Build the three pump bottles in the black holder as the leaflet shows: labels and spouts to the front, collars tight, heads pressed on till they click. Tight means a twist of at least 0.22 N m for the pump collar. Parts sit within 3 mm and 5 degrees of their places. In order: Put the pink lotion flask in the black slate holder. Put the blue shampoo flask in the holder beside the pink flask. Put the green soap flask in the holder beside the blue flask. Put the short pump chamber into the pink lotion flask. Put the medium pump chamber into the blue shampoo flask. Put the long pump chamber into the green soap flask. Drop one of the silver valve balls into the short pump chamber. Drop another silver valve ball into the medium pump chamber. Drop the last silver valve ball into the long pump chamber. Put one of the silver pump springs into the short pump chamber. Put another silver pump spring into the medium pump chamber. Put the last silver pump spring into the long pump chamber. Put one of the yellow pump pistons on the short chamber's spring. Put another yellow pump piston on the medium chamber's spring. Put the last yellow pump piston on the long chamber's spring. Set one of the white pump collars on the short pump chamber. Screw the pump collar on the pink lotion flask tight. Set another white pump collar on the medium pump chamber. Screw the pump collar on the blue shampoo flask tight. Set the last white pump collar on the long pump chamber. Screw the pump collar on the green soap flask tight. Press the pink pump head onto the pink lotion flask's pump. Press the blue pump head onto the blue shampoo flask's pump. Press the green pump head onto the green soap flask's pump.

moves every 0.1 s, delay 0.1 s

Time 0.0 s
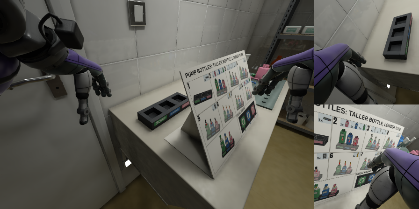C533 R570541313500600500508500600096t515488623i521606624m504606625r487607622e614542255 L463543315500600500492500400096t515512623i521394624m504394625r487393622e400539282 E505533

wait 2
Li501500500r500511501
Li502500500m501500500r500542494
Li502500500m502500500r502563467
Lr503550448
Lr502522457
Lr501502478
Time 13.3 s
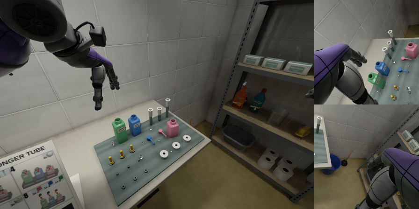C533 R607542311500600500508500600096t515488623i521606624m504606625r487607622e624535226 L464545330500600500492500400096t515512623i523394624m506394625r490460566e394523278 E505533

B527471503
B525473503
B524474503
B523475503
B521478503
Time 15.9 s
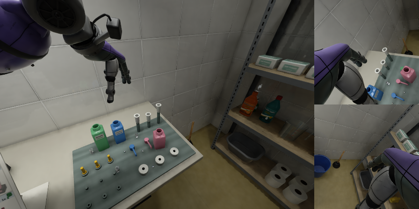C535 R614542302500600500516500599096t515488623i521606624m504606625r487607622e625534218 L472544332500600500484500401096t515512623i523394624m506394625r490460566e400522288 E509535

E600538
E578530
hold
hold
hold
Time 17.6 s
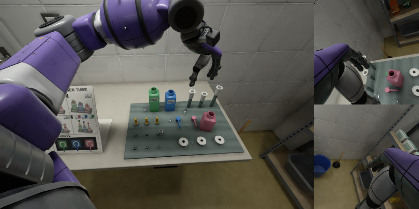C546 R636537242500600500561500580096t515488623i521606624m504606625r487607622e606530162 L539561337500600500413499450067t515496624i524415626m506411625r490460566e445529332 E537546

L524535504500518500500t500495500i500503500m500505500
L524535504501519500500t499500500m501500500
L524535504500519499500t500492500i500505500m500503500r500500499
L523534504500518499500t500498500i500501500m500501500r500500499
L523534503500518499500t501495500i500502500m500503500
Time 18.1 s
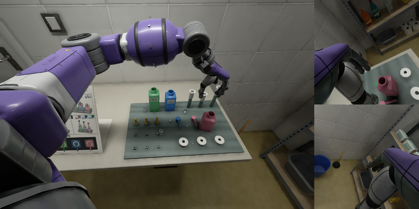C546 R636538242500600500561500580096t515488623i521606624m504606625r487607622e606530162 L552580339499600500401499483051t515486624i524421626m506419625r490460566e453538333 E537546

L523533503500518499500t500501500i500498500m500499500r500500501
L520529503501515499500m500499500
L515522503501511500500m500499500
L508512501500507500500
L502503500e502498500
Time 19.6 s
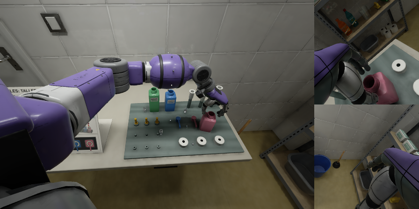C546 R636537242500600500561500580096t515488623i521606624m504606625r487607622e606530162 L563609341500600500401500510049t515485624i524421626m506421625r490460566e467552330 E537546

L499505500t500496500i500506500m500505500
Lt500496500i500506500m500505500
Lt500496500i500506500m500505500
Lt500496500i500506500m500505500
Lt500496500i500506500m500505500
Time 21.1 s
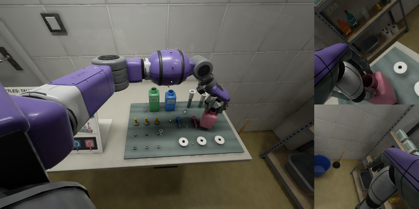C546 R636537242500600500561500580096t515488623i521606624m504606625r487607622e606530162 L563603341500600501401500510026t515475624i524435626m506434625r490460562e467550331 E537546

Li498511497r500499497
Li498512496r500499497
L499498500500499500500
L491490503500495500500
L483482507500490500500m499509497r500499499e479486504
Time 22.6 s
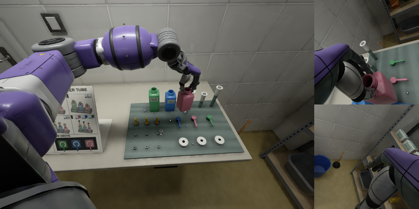C546 R636538242500600500561500580096t515488623i521606624m504606625r487607622e606530162 L531582353500600499415500447025t515475624i524436626m506435625r490458556e437539330 E537546

L469481510500482500500e479488493
L469482510500482501500
L470482510500483501500
L469481510500483500500
L468481510500481500500
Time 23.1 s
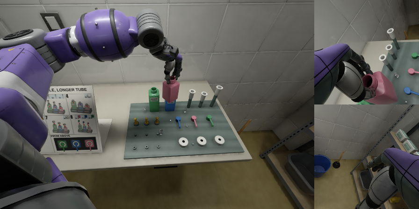C546 R636537242500600500561500580096t515488623i521606624m504606625r487607622e606530162 L514572358501600500438500422025t515475624i524436626m506435625r490458556e425534325 E537546

L469483509500482500500
L469486509499482501500
L468488509500482501500
L468493509500482500500
L469499508500483500500
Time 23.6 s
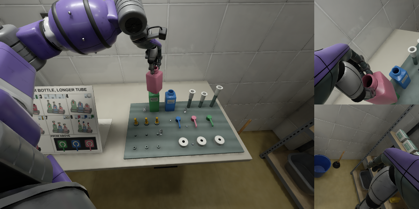C546 R636537242500600500561500580096t515488623i521606624m504606625r487607622e606530162 L496564363501600500469501405025t515475624i524436626m506435625r490458556e417531321 E537546

L469503508500483500500
L469506508500482500500
L467509508500481501500
L468510508500482501500
L467511508500482500500
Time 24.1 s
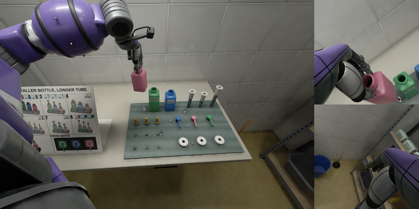C546 R636537242500600500561500580096t515488623i521606624m504606625r487607622e606530162 L480566367502600500499500400025t515475624i524436626m506435625r490458556e409531315 E537546

L468511508500482500500
L468511507500482500500
L468510507500482500500
L468511507500482500500
L467511507500482501500
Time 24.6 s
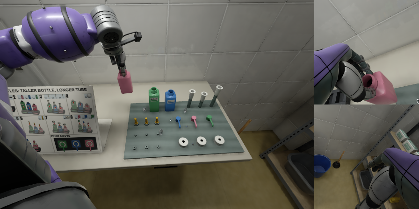C546 R636537242500600500561500580096t515488623i521606624m504606625r487607622e606530162 L463572371502600501533500406025t515475624i524436626m506435625r490458556e404531310 E537546

L467511506500482501500
L467511506500482500500
L468511506500482500500
L467510506500482500500
L468510506501482500500
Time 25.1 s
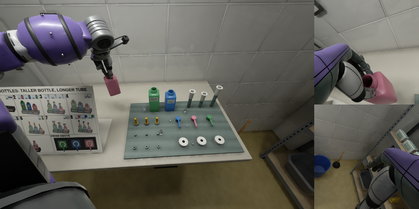C546 R636537242500600500561500580096t515488623i521606624m504606625r487607622e606530162 L444579375502600501563500423025t515475624i524436626m506435625r490458556e401531307 E537546

L468511505501482500500
L467511505500482501500
L467511505500482501500
L468510505500482500500
L468510505500482500500
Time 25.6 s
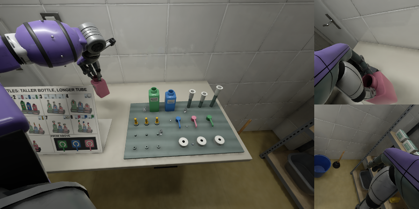C546 R636537242500600500561500580096t515488623i521606624m504606625r487607622e606530162 L425585378501600502587500452025t515475624i524436626m506435625r490458556e400531306 E537546

L468510504500482500500
L468511504501482501500
L468511504501482501500
L468510504500483500500
L468510504500482500500
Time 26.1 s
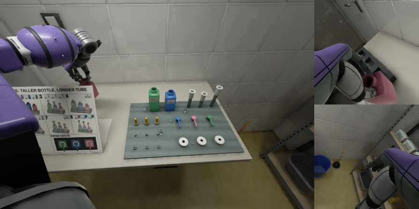C546 R636537242500600500561500580096t515488623i521606624m504606625r487607622e606530162 L408591381500600503598500481025t515475624i524436626m506435625r490458556e401532307 E537546

L469510503500482501500
L469510503501482501500
L469510503501483500500
L473509503500485500500e511503510
L480506502500489501500
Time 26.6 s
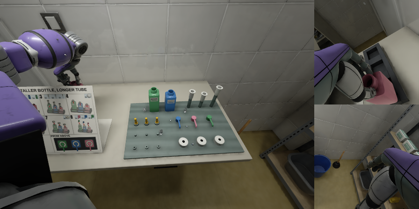C546 R636537242500600500560500580096t515488623i521606624m504606625r487607622e606530162 L389597383500600502598500518025t515475624i524436626m506435625r490458556e405535311 E537546

L489502502501494501500
hold
hold
hold
L501504499499500500500
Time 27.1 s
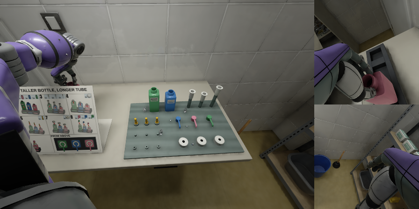C546 R636537242500600500561500580096t515488623i521606624m504606625r487607622e606530162 L385598383499600503597500525025t515475624i524436626m506435625r490458556e408536314 E537546

L501509499497500500500
L501513500
L500514500
L500514500
L500513500
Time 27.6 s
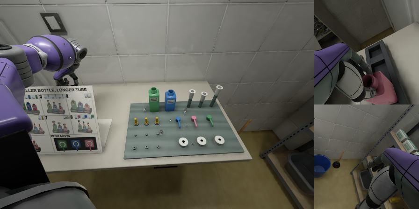C546 R636537242500600500561500580096t515488623i521606624m504606625r487607622e606530162 L385603383499600500597501525025t515475624i524436626m506435625r490458556e410537315 E537546

L500511500
L500508499
L500505500
hold
hold
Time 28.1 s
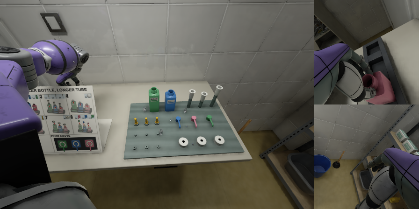C546 R636537242500600500561500580096t515488623i521606624m504606625r487607622e606530162 L385609383499600500597501526025t515475624i524436626m506435625r490458556e411539316 E537546

hold
L500500500t501489498i499506499m500504499
L500499500t500501500i500501500m500501500
L500498500i500499500m500499500
L500497500t500501500i500498500m500498500
L500493500t500501500i500498500m500497500
L500490500t500502500i500497500m500497500
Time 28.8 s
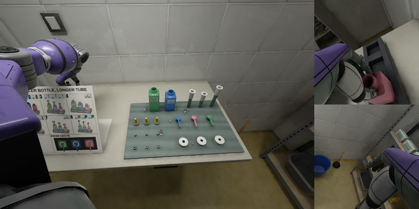C546 R636537242500600500561500580096t515488623i521606624m504606625r487607622e606530162 L386608383499600500597501525029t515478625i524434626m506434625r490458556e411539316 E537546

L500492500t500507500i500490500m500492500r500501504
Lt500508500i499489500m500490500r500501505
L500500500t500505500r500501505
Lr500501505
Lm501499500r500501504
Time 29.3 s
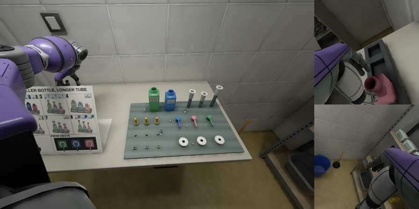C546 R636537242500600500561500580096t515488623i521606624m504606625r487607622e606530162 L386605383499600500597501525046t515484625i524423626m506423626r490459560e410538316 E537546

L502498500500501500500r500501503
L512490499500505500500r500500502
L524482499500509500500t500502500i500498500m500498500
L537484498500513500500
L547490497500516499500
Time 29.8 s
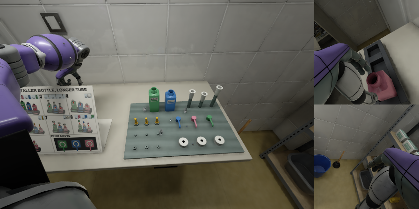C546 R636537242500600500561500580096t515488623i521606624m504606625r487607622e606530162 L391601383499600501598501518049t515485625i523421626m507421625r490460566e408536314 E537546

L549494497499518499500
L549495497499518500500
L548495497500518500500
L549495498500518499500
L550495498499518499500
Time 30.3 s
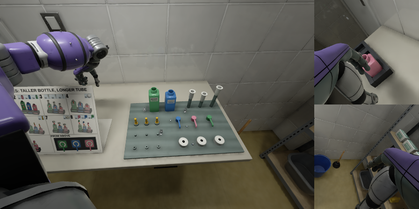C546 R636537242500600500561500580096t515488623i521606624m504606625r487607622e606530162 L414597381499600501599501489052t515487625i523420626m506419625r490460566e406535312 E537546

L551494497499518500500
L550494497500518500500e512500510
L549495497500518499500e512498510
L549494498500518499500
L550495497499518500500
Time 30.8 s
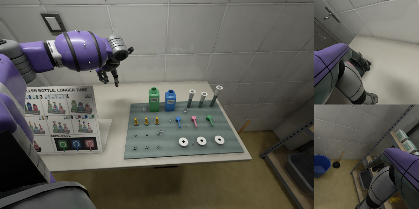C546 R636537242500600500561500580096t515488623i521606624m504606625r487607622e606530162 L445594380499600501588501453052t515487625i523420626m506419625r490460566e412535317 E537546

L549494497499517500500
L549495497500518500500
L549495498500518499500
L550495498500518499500
L549495497500518500500
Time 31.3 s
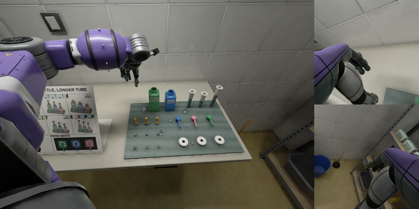C546 R636537242500600500561500580096t515488623i521606624m504606625r487607622e606530162 L472590378500600501567501425052t515487625i523420626m506419625r490460566e422537324 E537546

L550496497500518500500e525499511
L550498498500518499500e526499510
L550501498500518499500e527500509
L549503497500518500500
L547503497500517500500
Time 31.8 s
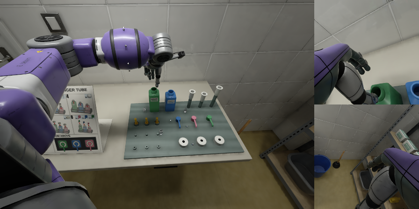C546 R636538242500600500560500580096t515488623i521606624m504606625r487607622e606530162 L497589377500600500541500409052t515487625i523420626m506419625r490460566e437537330 E537546

L540502498500515499500
L531501498500511499500
L516501499500506500500
L504501500
L500500500
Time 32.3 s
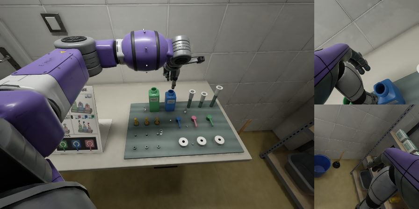C546 R636538242500600500561500580096t515488623i521606624m504606625r487607622e606530162 L518590375500600500515500401052t515487625i523420626m506419625r490460566e448539332 E537546

hold
L500501500
L501510499
L501520499500500499500
L500524499
L500522500e501506500
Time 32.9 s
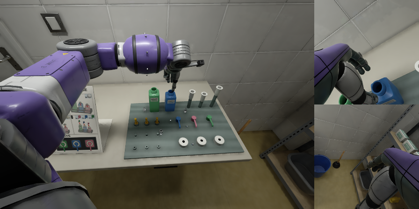C546 R636538242500600500561500580096t515488623i521606624m504606625r487607622e606530162 L519595375500600500514500401052t515487625i523420626m506419625r490460566e449541332 E537546

L500519500
L500513500t500497500i500503500m500503500
L500511500t500494500i500506500m500505500
L500509500m500505500
L500505500t500495500i500507500m500505500
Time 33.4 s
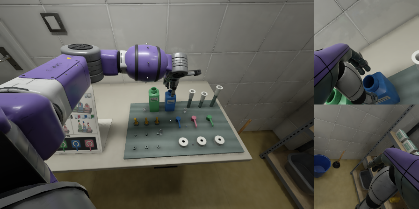C546 R636537242500600500561500580096t515488623i521606624m504606625r487607622e606530162 L519604375501600500514500401047t515484625i523422626m506422625r490460566e449544332 E537546

Lt500496500i500507500m500505500
L500500500t500496500i500507500m500505500
Lt500495500i500507500m500505500
Lt500495500i500507500m500505500
Lt500495500i500503499m500505500
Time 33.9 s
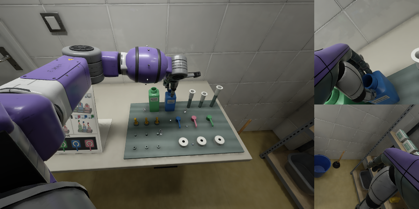C546 R636537242500600500561500580096t515488623i521606624m504606625r487607622e606530162 L519605375501600500514500401031t515478625i524433626m506430625r490460566e449544331 E537546

Lt500500499m500506500
Lt501494499i500506499m500502499
L500499500t501486497i499510498m500504498r500500498
L500492500t502481496i499510498m500505498r500500497
L500484500m500506498r500500497
